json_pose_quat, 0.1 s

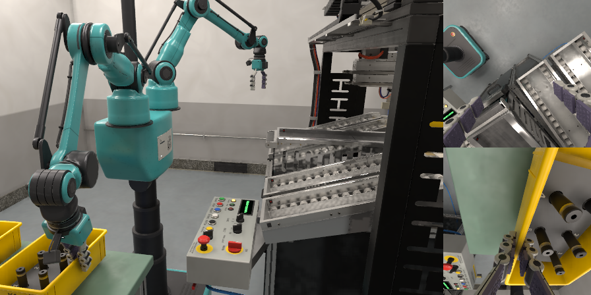R 134 -696 927, -11 38 -92, -99 2 13, 6. L 457 573 1223, 0 0 -100, 42 91 0, 116. Camera 573 -1308 1404, -16 95 -27, 99 17 1
{"right": {"position": [0.134, -0.696, 0.927], "rotation": [0.093, -0.679, 0.706, 0.179], "gripper": 0.006}, "left": {"position": [0.457, 0.573, 1.223], "rotation": [0.001, 0.215, 0.977, -0.001], "gripper": 0.116}}

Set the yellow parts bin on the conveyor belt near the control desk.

{"right": {"position": [0.136, -0.692, 0.977], "rotation": [0.087, -0.678, 0.707, 0.182], "gripper": 0.000}, "left": {"position": [0.457, 0.574, 1.222], "rotation": [0.001, 0.215, 0.977, -0.002]}}
